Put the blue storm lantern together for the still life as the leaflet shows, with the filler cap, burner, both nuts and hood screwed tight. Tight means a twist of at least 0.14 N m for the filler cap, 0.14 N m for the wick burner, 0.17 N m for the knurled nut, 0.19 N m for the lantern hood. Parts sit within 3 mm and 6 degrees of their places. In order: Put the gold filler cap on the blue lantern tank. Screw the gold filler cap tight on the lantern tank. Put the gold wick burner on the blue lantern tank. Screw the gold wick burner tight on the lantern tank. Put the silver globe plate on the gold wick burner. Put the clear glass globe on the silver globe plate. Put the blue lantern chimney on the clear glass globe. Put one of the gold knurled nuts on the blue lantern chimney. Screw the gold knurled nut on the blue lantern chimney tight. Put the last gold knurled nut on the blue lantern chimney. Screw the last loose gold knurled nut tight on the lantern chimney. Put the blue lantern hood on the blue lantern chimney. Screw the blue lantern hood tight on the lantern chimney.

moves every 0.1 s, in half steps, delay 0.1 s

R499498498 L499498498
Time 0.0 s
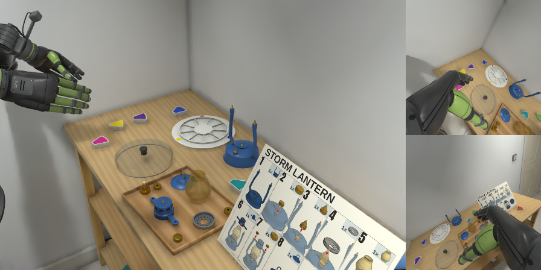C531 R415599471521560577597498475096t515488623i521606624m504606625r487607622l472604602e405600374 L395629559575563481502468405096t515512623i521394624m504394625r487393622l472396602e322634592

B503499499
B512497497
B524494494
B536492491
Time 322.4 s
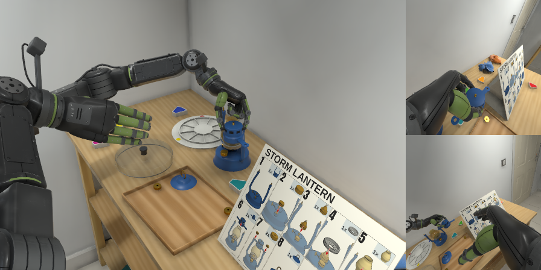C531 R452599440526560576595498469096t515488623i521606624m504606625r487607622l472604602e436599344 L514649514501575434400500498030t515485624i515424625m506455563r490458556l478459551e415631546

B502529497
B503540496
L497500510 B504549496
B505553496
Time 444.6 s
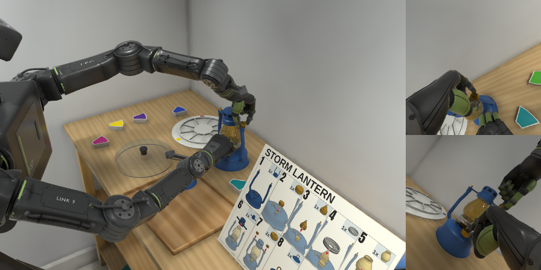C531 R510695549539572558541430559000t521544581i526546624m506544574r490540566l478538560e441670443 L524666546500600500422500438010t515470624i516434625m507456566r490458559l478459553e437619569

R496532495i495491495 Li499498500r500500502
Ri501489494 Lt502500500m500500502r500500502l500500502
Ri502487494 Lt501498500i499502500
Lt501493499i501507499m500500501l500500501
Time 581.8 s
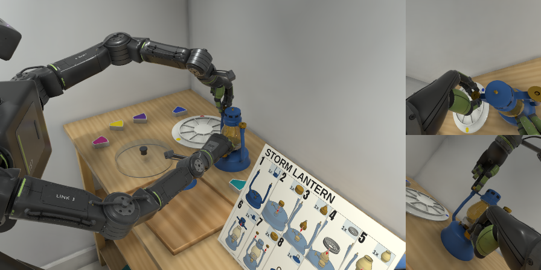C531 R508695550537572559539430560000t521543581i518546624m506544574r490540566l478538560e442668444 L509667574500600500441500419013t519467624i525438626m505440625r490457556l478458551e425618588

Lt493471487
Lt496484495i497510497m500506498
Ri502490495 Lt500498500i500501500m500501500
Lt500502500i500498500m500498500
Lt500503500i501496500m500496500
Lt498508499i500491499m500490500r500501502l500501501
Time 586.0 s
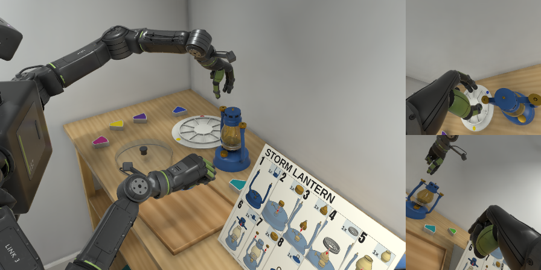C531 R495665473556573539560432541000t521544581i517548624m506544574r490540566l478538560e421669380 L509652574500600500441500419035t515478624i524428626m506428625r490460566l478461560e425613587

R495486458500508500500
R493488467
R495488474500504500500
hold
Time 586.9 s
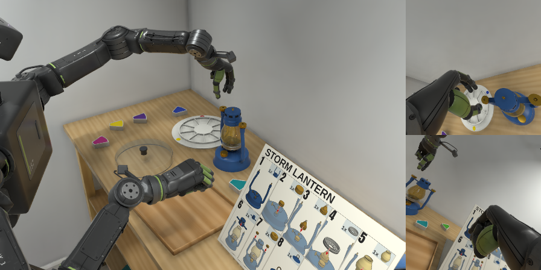C531 R494662463558573535563432538000t521544581i517548624m506544574r490540566l478538560e415664372 L509652574500600500441500419035t515478624i524428626m506428625r490460566l478461560e425613587

L480516470500508500500e495500506
L467524457500510500500
L458530447500512500500
L451538436500514500500
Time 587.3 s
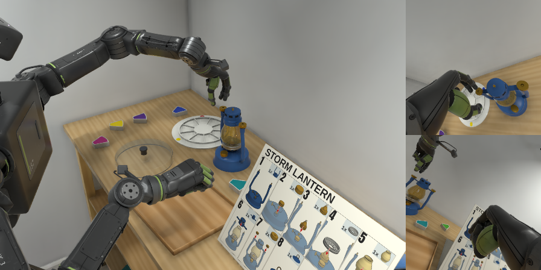C531 R494662463558573535563432538000t521544581i517548624m506544574r490540566l478538560e415664372 L504657566500600500436500423035t515478624i524428626m506428625r490460566l478461560e423613589

L448544430500516500500
L450542431500516500500
L451538436499514502500e503508500
L454534442499514502500e505506496
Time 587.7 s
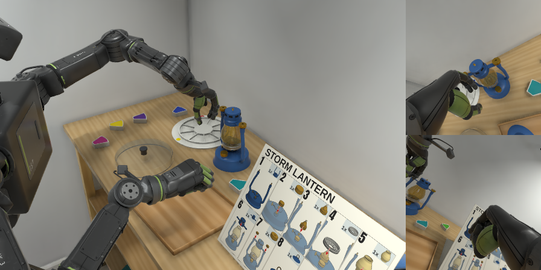C531 R494662463558573535563432538000t521544581i517548624m506544574r490540566l478538560e415664372 L493666552500600501428501431035t515478624i524428626m506428625r490460566l478461560e423617591

L456532443499514502500e508508493
L460532447500512500500e511508489
L466532453500510500500
L468528460499510502500
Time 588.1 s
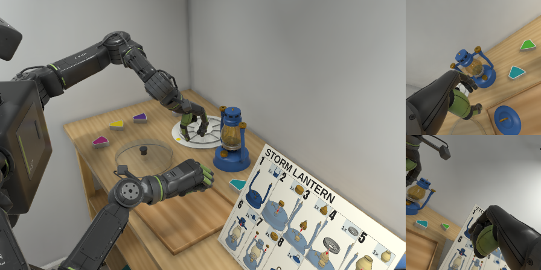C531 R494662463558573535563432538000t521544581i517548624m506544574r490540566l478538560e415664372 L484674540500600501421501438035t515478624i524428626m506428625r490460566l478461560e424618590

L471524465499510502500
L473518469498508499500
L477512474498506499500
L479510478500506500500
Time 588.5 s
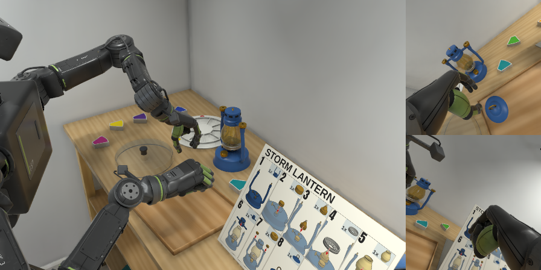C531 R494662463558573535563432538000t521544581i517548624m506544574r490540566l478538560e415664372 L478679531500600500417500444035t515478624i524428626m506428625r490460566l478461560e426621587

L483510482
L490506490
hold
hold
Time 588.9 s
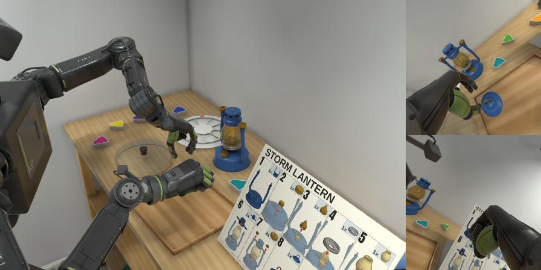C531 R494662463558573535563432538000t521544581i517548624m506544574r490540566l478538560e415664372 L476681529500600500416500445035t515478624i524428626m506428625r490460566l478461560e427621586

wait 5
Lt500501500i500499500m500501500
Lt500508502i499490502m499509496
Lt500520501i496478501m498521480
Lt500525500i495476499m499526461
Lt500525498i494479497m501517457
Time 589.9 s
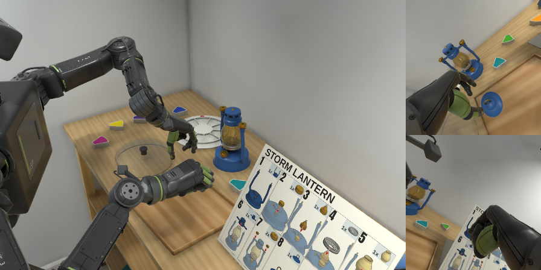C531 R494662463558573535563432538000t521544581i517548624m506544574r490540566l478538560e415664372 L476681529500600500416500445048t515491626i521412627m504445611r490460566l478461560e427621586

Lt500516497i495487497
Lm501502491
Lm500500497
Lm500500498
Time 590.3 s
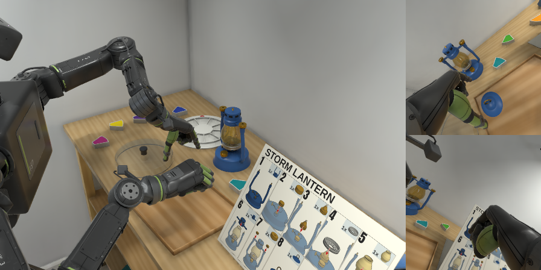C531 R494662463558573535563432538000t521544581i517548624m506544574r490540566l478538560e415664372 L476681529500600500416500445071t515512623i516395624m506456575r490460566l478461560e427621586

hold
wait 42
L496514502t500494501i499503501
L496532502500498500500t500483502i499511502
L496540502500496500500t500483501i500512501
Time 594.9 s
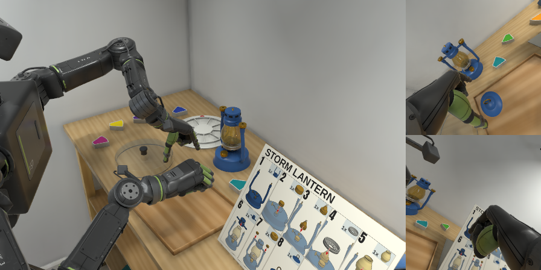C531 R494662463558573535563432538000t521544581i517548624m506544574r490540566l478538560e415664372 L476684529500600500417500445062t515505624i515399625m506456574r490460566l478461560e428623586

L496538502500496500500t500487500i500512500
L496534502500496500500t500488500i500510500e506510492
L496528502t500484500i500512500e505510494
L497522500t500485500i500512500e504512495
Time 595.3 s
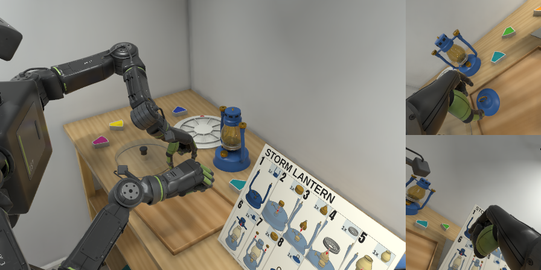C531 R494662463558573535563432538000t521544581i517548624m506544574r490540566l478538560e415664372 L475691529500600500418500443040t515489624i515413626m506456574r490460566l478461560e429626585

L498518499t500489500i500511500
L498510499t500492500i500512500
L499502502t500503500i500503500
Lt501493498i501510498m500500499r500499498l501500499
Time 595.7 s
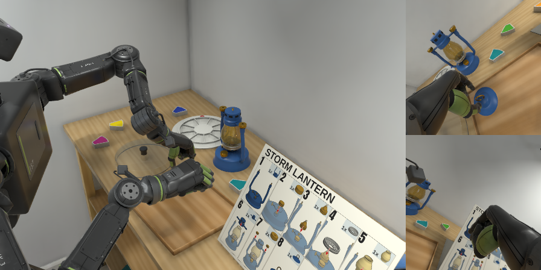C531 R494662463558573535563432538000t521544581i517548624m506544574r490540566l478538560e416665372 L475695529500600500418500443018t515475625i515428626m506457574r490460566l478461560e429628585

Lt500497500i500506500m500500501r500499500l501500500
Lt501491498i501510498m500500499r500500499l500500499
Lt501482495i502518495m500500497r500500497l500500498
Lt500498500i500503500m500499500r500501500l500500501
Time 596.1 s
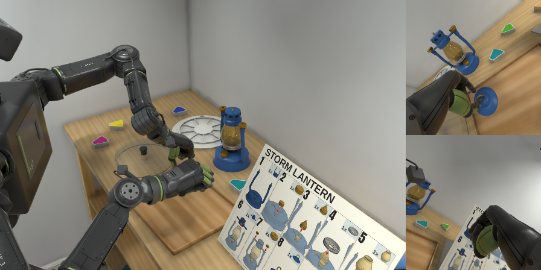C531 R494662463558573535563432538000t521544581i517548624m506544574r490540566l478538560e416664372 L475695529500600500418500443008t516469623i516437624m506457573r490460565l479461559e429628585

L499502502t499507502i499493502m500500502r500500501l500500501
L500506500i498489503m500500502
L499508502m500500501
L497508500
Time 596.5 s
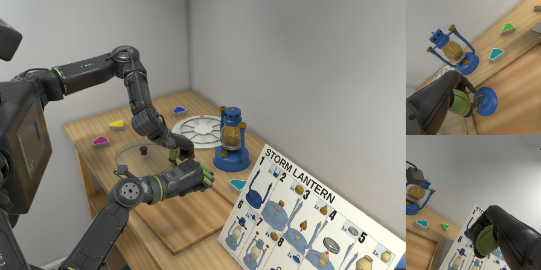C531 R494662463558573535563432538000t521544581i517548624m506544574r490540566l478538560e416665372 L476696529500600500418500443011t515472624i515435625m506456574r490460566l478461559e429629585

L499508502
L500506500
hold
hold
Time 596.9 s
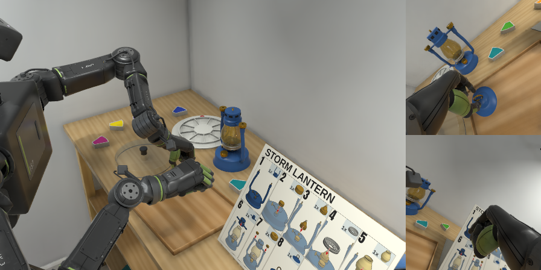C531 R494662463558573535563432538000t521544581i517548624m506544574r490540566l478538560e416665372 L476698529500600500418500443013t515473624i515434625m506456574r490460566l478461559e429630585

hold
Lt500495500i500504500
hold
Lt500495500i500505500
Lt500496500i500505500
Lt500496500i501505500
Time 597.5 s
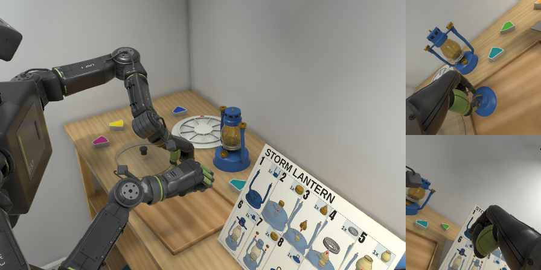C531 R494662463558573535563432538000t521544581i517548624m506544574r490540566l478538560e416665372 L476698529500600500418500443006t515468624i515438625m506456574r490460566l478461559e430630585

Lt500496500i501505500
Lt500496500i501505500
Lt500496500i500505500
Lt500496500i500505500
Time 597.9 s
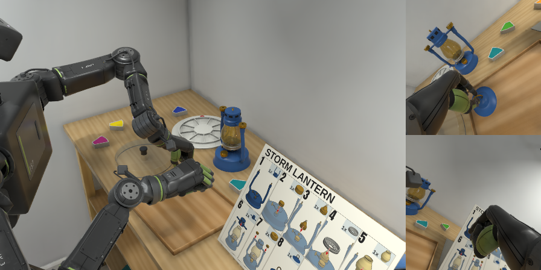C531 R494662463558573535563432538000t521544581i517548624m506544574r490540566l478538560e416665372 L476698529500600500418500443000t515463624i516444626m506456574r490460566l478461559e430630585

Lt500496500i500502500
Lt500497499i501505498
Lt501493497i502509496m500500497r500500498l501500498
Lt501489496i502509496r500500497
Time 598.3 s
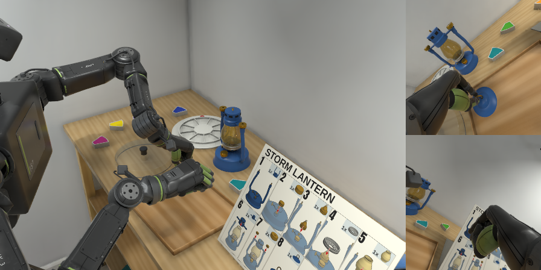C531 R494662463558573535563432538000t521544581i517548624m506544574r490540566l478538560e416665372 L476698529500600500418500443000t515463625i517448626m506456574r490460566l478461559e430630585

Lt501487495i501506497m500500497r500500497l501500497
Lt501488496m500500497r500500497
R500500510 L497492500m500500497r500500497l501500498
R502502527500496500500 L497480500m500500497r500500497l500500498
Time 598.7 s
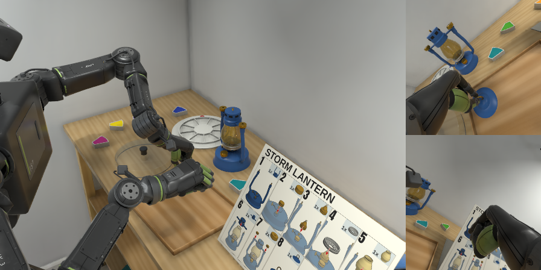C531 R494662463558573535563432538000t521544581i517548624m506544574r490540566l478538560e416665372 L476698529500600500418500443000t515463625i517450625m506456570r490460562l479461556e430630585

R504506544500494500500 L499470502
R506510555500492500500 L499466502t503489496m500500497r500500497l500500498
R507512566500492500500 L500456503
R504514576498490499500 L502442504i501504497m500500497r500499498l500499498
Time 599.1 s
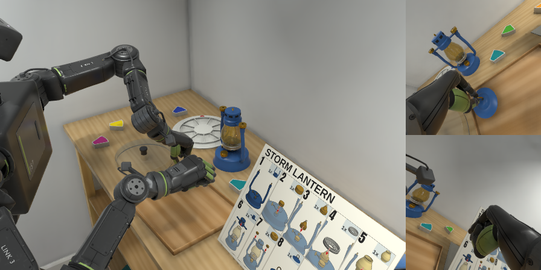C531 R495664472557573538561432540000t521544581i517548624m506544574r490540566l478538560e420668378 L476693529500600500418500443000t514463624i517450625m506456567r491460559l479461554e429628585

R505516582498490499500 L507430513500498500500e489462507
R509516586500488500500 L520420526500496500500t502488496i501506497m500499498l500499499e484454511
R511516587500488500500e529528573 L529412535500496500500t502490497i501508497m500499498r499499499l500499499
R511520587501490498500e520536579 L532408537
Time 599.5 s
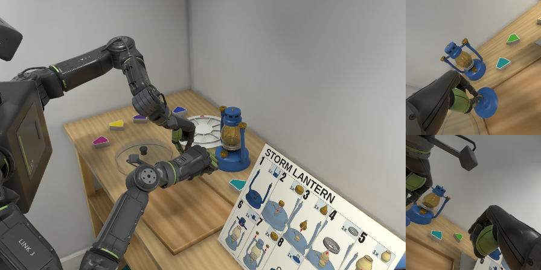C531 R497668489553574541558432545000t521544581i517548624m506544574r490540566l478538560e429672391 L478679532500600500419500441000t515461623i517447625m506456564r491459557l479460552e426620587

R509522586501490498500e516532578 L533406539500496500500
R508522585500488500500e516520573 L535402537t502492498i502510497r500498499l500499499
R509518580500488500500 L533404533500496500500
R507514579501490498500 L533402533501496498500
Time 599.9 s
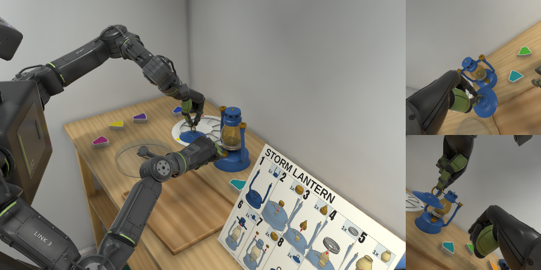C531 R500673509550574546554432550000t521544581i517548624m506544574r490540566l478538560e433678408 L486659541500600500420500439000t515460624i517446626m506455563r490458556l478459551e423611589

R508514572501490498500 L535412537501496498500
R509514567500490500500 L543422549500496500500
R508512565500492500500 L553438559500494500500
R506512561501492498500 L557460564501494498500
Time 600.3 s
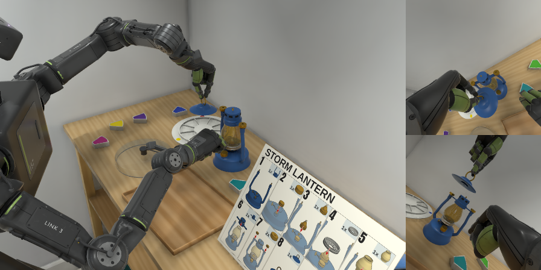C531 R502677526546574550550432554000t521544581i517548624m506544574r490540566l478538560e437677421 L495639550500600499422499437000t515461624i517447626m506455563r490457556l478458551e421605588

R504512556501492498500 L557476564501494498500
R504510551500494500500 L552488560501494498500
R504510541502494501500 L547496554e513500483
R505516532 L542502547501496498500
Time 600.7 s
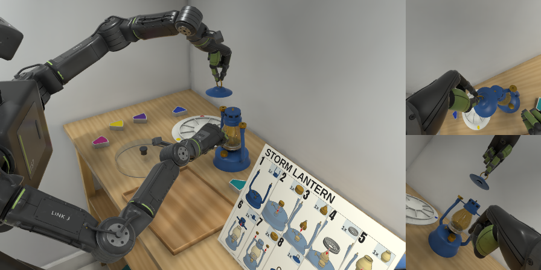C531 R504680539543574552546432557000t521544581i517548624m506544574r490540566l478538560e439674432 L507634564499600499425499434000t515461624i517447626m506455563r490457556l478458551e424605584

R507518523500498500500 L535504537
R506522515 L526510525501498498500
R507522508 L515516514501498498500
R504518508 L505520504
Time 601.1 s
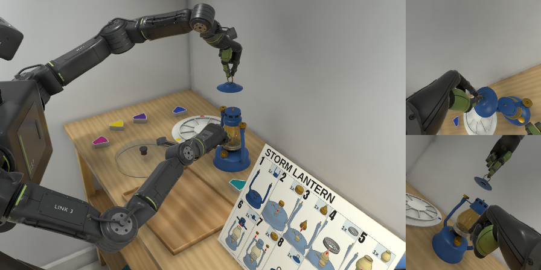C531 R506684545542574553545432558000t521544581i517548624m506544574r490540566l478538560e440673438 L516635573499600499427499432000t515461624i517447626m506455563r490457556l478458551e427606581

R501510506 L498516499
R499504502
L497498498
hold
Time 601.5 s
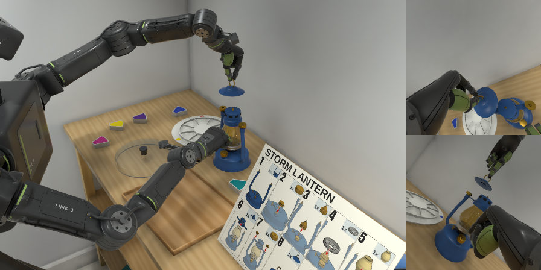C531 R507688546542574553545432558000t521544581i517548624m506544574r490540566l478538560e439674440 L517639574500600500427500432000t516461624i517447626m506455563r490457556l478458551e427608581

hold
hold
hold
L498496496
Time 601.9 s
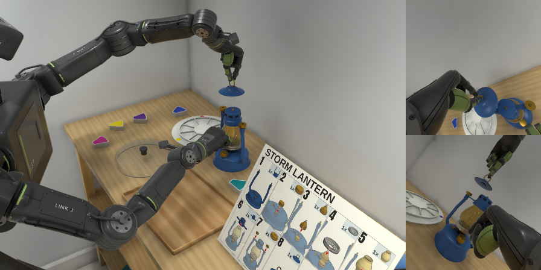C531 R507688546542574553545432558000t521544581i517548624m506544574r490540566l478538560e439674440 L517639574500600500427500432000t515461624i517447626m506455563r490457556l478458551e427608581

L496496495
hold
hold
hold
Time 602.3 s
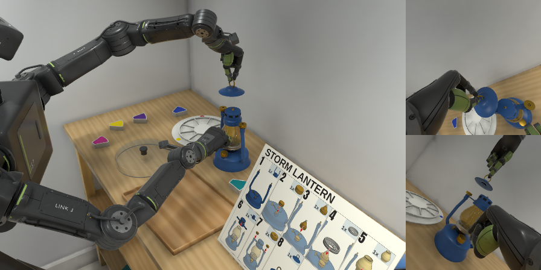C531 R507688546542574553545432558000t521544581i517548624m506544574r490540566l478538560e439674440 L517639574500600500427500432000t516461624i517447626m506455563r490457556l478458551e427608581

hold
hold
hold
hold
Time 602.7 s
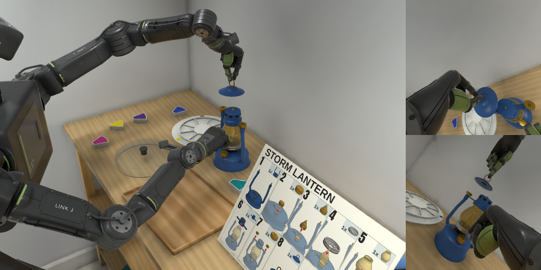C531 R507688546542574553545432558000t521544581i517548624m506544574r490540566l478538560e439674440 L517639574500600500427500432000t516461624i517447626m506455563r490457556l478458551e427608581

hold
R505512504
R511526509
R511528509
